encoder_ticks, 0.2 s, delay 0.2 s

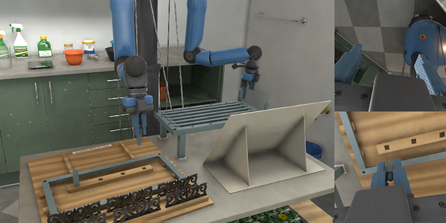R joints 19 9 102 1 -98 -12, 506 -358 1014, 21 -5 -98, -12 -99 2, 15. L joints 34 -11 115 -14 -108 -17, 267 408 968, -21 15 -97, 34 -92 -21, 94. Torso joints 845. Base. Camera 1412 -827 1492, -78 50 -37, 53 85 2
2266,2146,3206,2063,932,1913,15,2440,1919,3355,1884,817,1849,94,845,0,0,2048

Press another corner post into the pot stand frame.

2085,2122,3309,2030,857,2104,0,2440,1919,3355,1884,817,1850,94,845,0,0,2048
